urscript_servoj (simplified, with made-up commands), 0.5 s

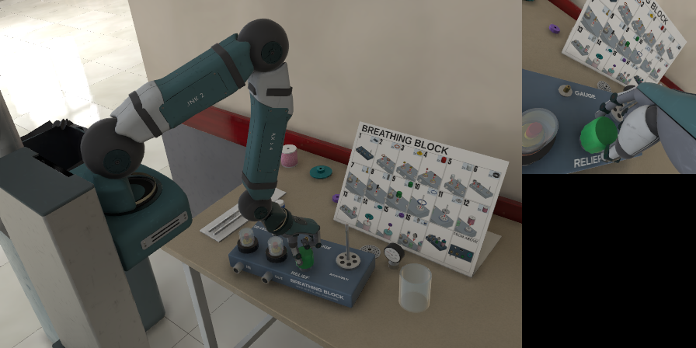R joints 27 62 134 -53 0, 397 -154 99, 0 0 -100, 89 -45 0, 17, tips -3 24 125, 33 66 126, 6 45 70. Torso joints 871. Base. Camera -354 -816 996, 58 61 -54, 66 -74 -12
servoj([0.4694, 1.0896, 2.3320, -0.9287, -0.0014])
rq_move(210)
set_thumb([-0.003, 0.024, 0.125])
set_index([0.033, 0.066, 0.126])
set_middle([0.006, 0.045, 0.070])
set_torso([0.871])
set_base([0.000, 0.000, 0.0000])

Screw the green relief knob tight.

servoj([0.4691, 1.0888, 2.3325, -0.9279, -0.0017])
rq_move(230)
set_thumb([0.015, 0.027, 0.124])
set_index([0.018, 0.062, 0.124])
